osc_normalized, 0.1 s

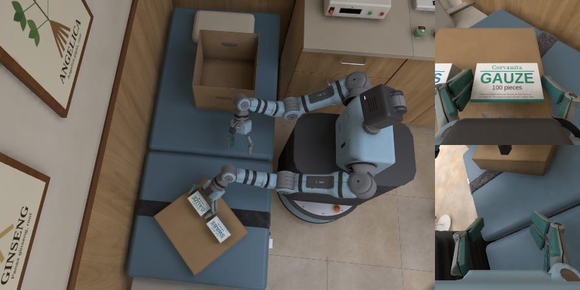R 502 33 709, -5 64 -76, 87 -35 -36, 90. L 668 306 675, 54 51 -67, 69 -73 0, 120. Camera 523 546 2211, 5 -33 -94, -99 -10 -2

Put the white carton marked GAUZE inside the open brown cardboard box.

[0.000, 0.000, 0.000, 0.000, 0.000, 0.000, -0.50, -0.005, 0.002, -0.004, 0.007, 0.002, 0.001, -0.62]
